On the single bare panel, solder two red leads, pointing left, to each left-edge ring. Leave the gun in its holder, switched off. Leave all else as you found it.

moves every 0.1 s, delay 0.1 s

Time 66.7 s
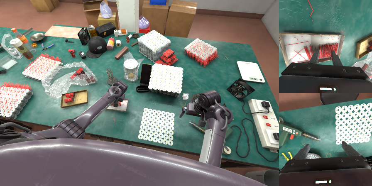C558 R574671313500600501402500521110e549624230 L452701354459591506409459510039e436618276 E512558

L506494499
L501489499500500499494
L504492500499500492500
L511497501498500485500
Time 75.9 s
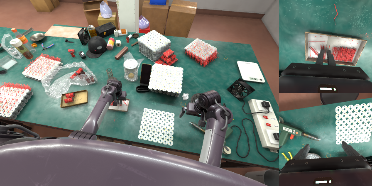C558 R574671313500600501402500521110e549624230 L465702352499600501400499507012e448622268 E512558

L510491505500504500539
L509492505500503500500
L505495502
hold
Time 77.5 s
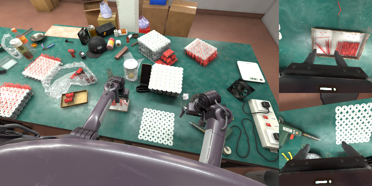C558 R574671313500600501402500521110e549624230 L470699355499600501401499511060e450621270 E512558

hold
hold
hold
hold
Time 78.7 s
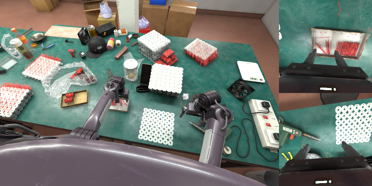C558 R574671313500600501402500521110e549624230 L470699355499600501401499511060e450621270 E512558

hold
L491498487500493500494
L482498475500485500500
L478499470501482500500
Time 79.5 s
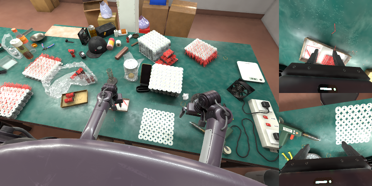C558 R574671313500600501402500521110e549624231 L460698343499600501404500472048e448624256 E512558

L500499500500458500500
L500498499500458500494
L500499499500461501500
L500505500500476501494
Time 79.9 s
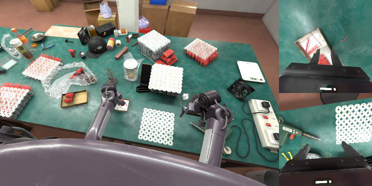C558 R574671313500600501402500521110e549624230 L460698343500600500441500419036e452624255 E512558

L500511500e502499505
L500512500500500500494e500500504
L499512499
L500513501501501500494
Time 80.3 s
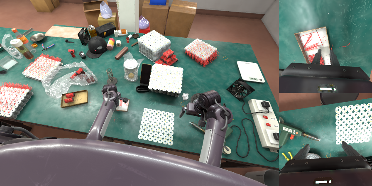C558 R574671314500600501402500521110e549624231 L460700344499600499460499408026e453624258 E512558

L499513500
L500515502501501499494
L500516502
hold
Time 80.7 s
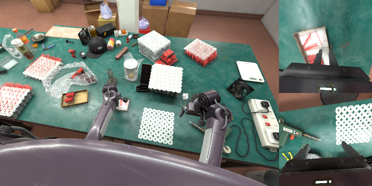C558 R574671315500600501402500521110e549624233 L460700344498600498461497408022e453624260 E512558

hold
L500516503503501499494
hold
hold
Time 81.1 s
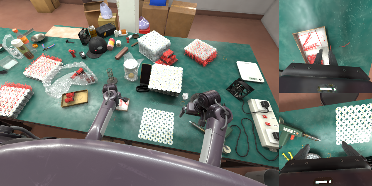C558 R574671315500600501402500521110e549624233 L460700345498600497461497408020e453624261 E512558

hold
L500516503502501499494
hold
L501516504
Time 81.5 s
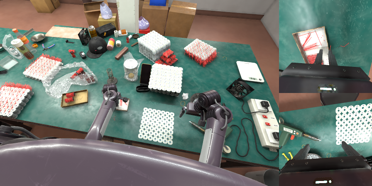C558 R574671315500600501402500521110e549624233 L460700344498600497461497408018e453624261 E512558

hold
L501516504503501499494
hold
L501516504503501499504
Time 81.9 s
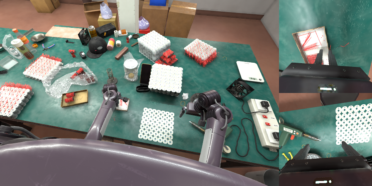C558 R574671315500600501402500521110e549624233 L460700344498600497461497408018e453624261 E512558

hold
L501516504503501499504
hold
L501516505503501499504
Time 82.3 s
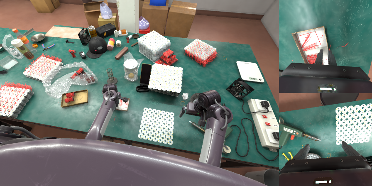C558 R574671315500600501402500521110e549624233 L460700344498600497461497408016e453624261 E512558

hold
hold
hold
hold
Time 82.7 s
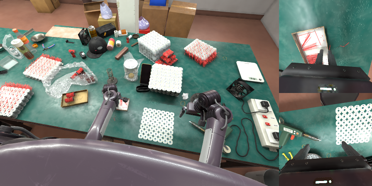C558 R574671315500600501402500521110e549624233 L460700344498600497461497408015e453624261 E512558

hold
hold
hold
hold
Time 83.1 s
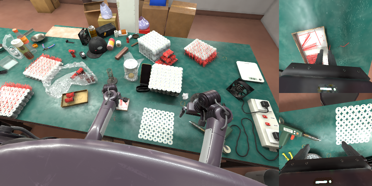C558 R574671315500600501402500521110e549624233 L460700344498600497461497408015e453624261 E512558

L501504505503502499490
L500493505
L500492503501501499490
L500495499501500499500
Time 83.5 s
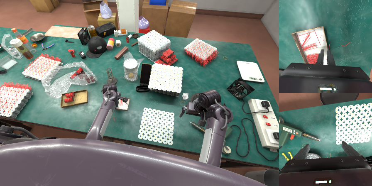C558 R574671314500600501402500521110e549624231 L460699344498600499460498408010e453624257 E512558

hold
L500498497
L500499499
hold
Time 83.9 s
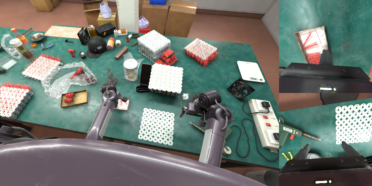C558 R574671313500600501402500521110e548624231 L460698343499600500460500408000e453624256 E512558

hold
hold
hold
L502501501
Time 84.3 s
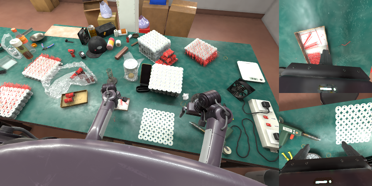C558 R574671313500600501402500521110e548624230 L460698343499600500460500408000e453624256 E512558

L503503503
L502507502
L501511501
L500510500
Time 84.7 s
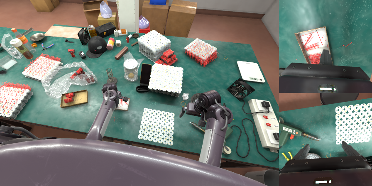C558 R574671313500600501402500521110e548624230 L461700344499600500460499408000e454623258 E512558

L500507499
L501505499
L501503498
L500502498
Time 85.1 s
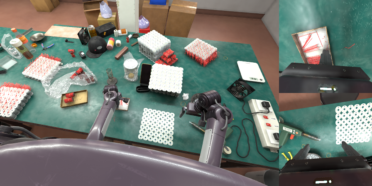C558 R574671313500600501402500521110e548624230 L461703345499600500460499408000e455623259 E512558

hold
hold
hold
hold
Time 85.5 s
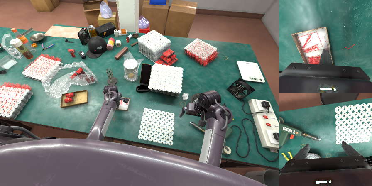C558 R574671313500600501402500521110e548624231 L461703345499600500460500408000e455623259 E512558

hold
hold
hold
hold
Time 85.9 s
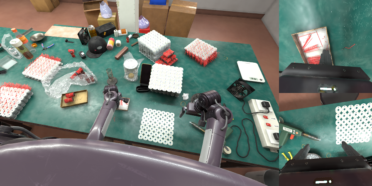C558 R574671313500600501402500521110e549624231 L461703345499600500460500408000e455623259 E512558

hold
hold
hold
hold
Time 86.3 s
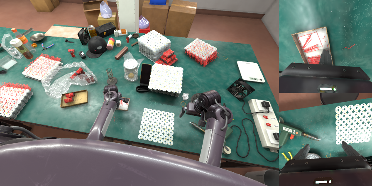C558 R574671313500600501402500521110e549624231 L461703345499600500460500408000e455623259 E512558

hold
hold
hold
hold
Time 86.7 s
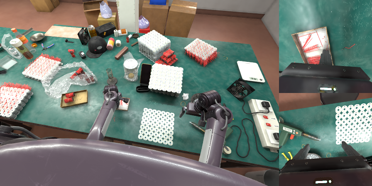C558 R574671313500600501402500521110e549624231 L461703345499600500460500408000e455623259 E512558

hold
hold
hold
hold
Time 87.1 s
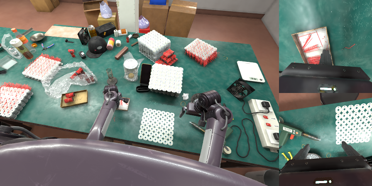C558 R574671313500600501402500521110e549624231 L461703345499600500460500408000e455623259 E512558

hold
hold
L500502498500507500500
L500503498500514500500
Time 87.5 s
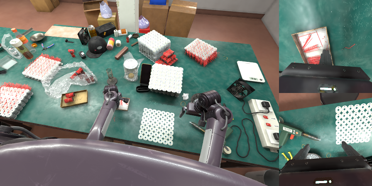C558 R574671313500600501402500521110e549624231 L461703345499600500460500408000e455623259 E512558

L501503498499517500500
L500503497499518499500
L500503496499519499500
L500503496500519500500
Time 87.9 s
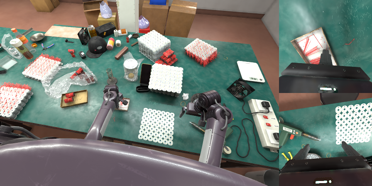C558 R574671313500600501402500521110e548624231 L462703345499600500440500420000e453623259 E512558

L500503496500519500500
L500502496499519500500
L500502497499519499500
L500502498500519499500
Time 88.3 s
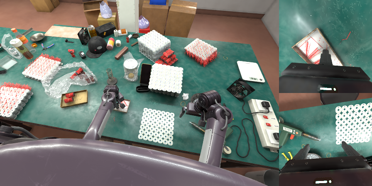C558 R574671313500600501402500521110e548624231 L462703344498600501420499439000e450624258 E512558

L499502497500518500500
L499501496500516500500
L499500497500510500500
L500497498
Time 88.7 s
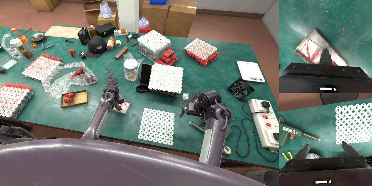C558 R574671313500600501402500521110e548624231 L462704343499600501408499462000e448624257 E512558

L500494499
L501491500500502499500
L501487499500506500500
L501486498500508500500
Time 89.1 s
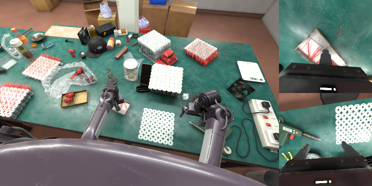C558 R574671313500600501402500521110e549624230 L462701343499600501406500466000e448624256 E512558

L501491499500506500500
hold
L500499500
hold
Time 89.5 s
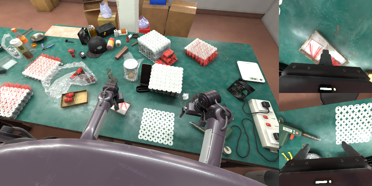C558 R574671313500600501402500521110e549624230 L462698343499600501403499474000e448624256 E512558

hold
hold
hold
hold
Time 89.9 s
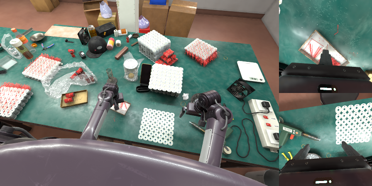C558 R574671313500600501402500521110e549624230 L462698343499600501404499474000e448624256 E512558

hold
hold
hold
hold
